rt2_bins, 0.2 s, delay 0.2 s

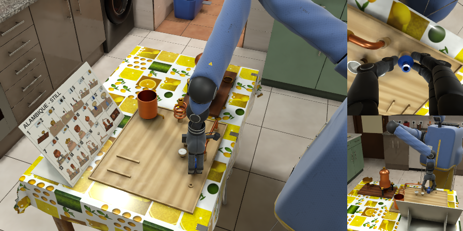R 501 146 45, 0 0 -100, -71 70 1, 31, tips 0 -27 177, 15 24 178, -15 27 179. Base. Camera -27 792 1046, 52 -53 -67, -71 -71 0

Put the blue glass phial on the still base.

0 128 128 138 128 128 128 230 128 128 128 128 127 128 128 128 128 128 128 128
